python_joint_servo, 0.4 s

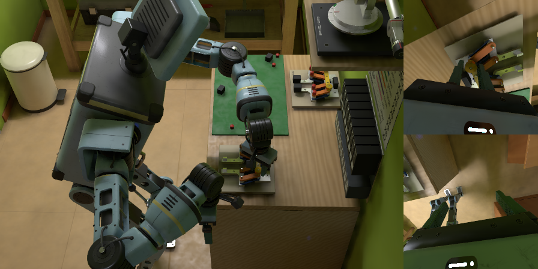R joints 108 87 -69 133 -80 101 -133, 329 -383 222, 0 0 -100, 0 -100 0, 110. L joints 107 -3 -93 75 -97 85 133, 478 -86 75, 0 0 -100, -82 57 0, 32. Torso joints 426. Base. Camera 417 -1182 1563, -7 64 -76, 100 5 -5
right.servo_j([1.885, 1.524, -1.197, 2.329, -1.394, 1.762, -2.320])
right.gripper.move(0.110)
left.servo_j([1.860, -0.047, -1.629, 1.308, -1.694, 1.487, 2.329])
left.gripper.move(0.032)
torso.move(0.426)
base.move(0.000, 0.000, 0.000)

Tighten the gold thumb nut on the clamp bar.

left.servo_j([1.842, -0.046, -1.607, 1.307, -1.716, 1.505, 2.923])
left.gripper.move(0.002)
